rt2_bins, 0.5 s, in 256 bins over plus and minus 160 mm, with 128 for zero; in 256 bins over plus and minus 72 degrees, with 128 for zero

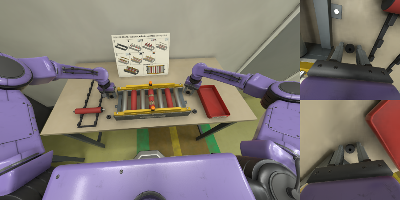R 556 -320 14, 0 0 -100, -53 -85 0, 40. L 553 247 14, 0 0 -100, 3 100 0, 40. Base. Head -4 57. Camera 120 -5 612, 54 -4 -84, -6 -100 0

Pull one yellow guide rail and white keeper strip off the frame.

0 128 128 175 128 128 107 146 128 128 175 128 128 95 147 128 128 128 128 128
